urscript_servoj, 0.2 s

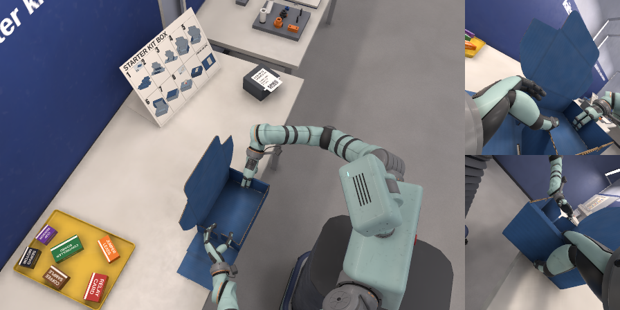R joints 50 43 -20 100 116 -96 -14, 516 -129 817, 2 14 -99, 6 99 14, 4, tips 13 34 102, 17 51 104, 4 52 103. L joints 66 74 -77 112 68 25 75, 523 101 880, -6 -99 -11, -100 6 -6, 48, tips 13 -9 104, 18 -69 105, 3 -69 105. Torso joints 143. Base. Camera 321 509 2137, 19 -47 -86, -92 -38 0
servoj([0.8776, 0.7513, -0.3547, 1.7406, 2.0274, -1.6835, -0.2477]) # right
rq_move(241) # right
set_thumb([0.013, 0.034, 0.102]) # right
set_index([0.017, 0.051, 0.104]) # right
set_middle([0.004, 0.052, 0.103]) # right
servoj([1.1476, 1.2911, -1.3428, 1.9605, 1.1907, 0.4373, 1.3122]) # left
rq_move(105) # left
set_thumb([0.013, -0.009, 0.104]) # left
set_index([0.018, -0.069, 0.105]) # left
set_middle([0.003, -0.069, 0.105]) # left
set_torso([0.143])
set_base([0.000, 0.000, 0.0000])

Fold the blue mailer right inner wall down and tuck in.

servoj([0.8699, 0.7351, -0.3625, 1.7265, 2.0067, -1.6792, -0.2655]) # right
rq_move(255) # right
set_thumb([0.013, 0.037, 0.101]) # right
set_index([0.017, 0.049, 0.104]) # right
set_middle([0.004, 0.051, 0.103]) # right
servoj([1.1536, 1.2893, -1.3514, 1.9553, 1.1895, 0.4339, 1.3333]) # left
rq_move(103) # left
set_thumb([0.012, -0.008, 0.104]) # left
set_middle([0.000, -0.067, 0.105]) # left
set_torso([0.142])
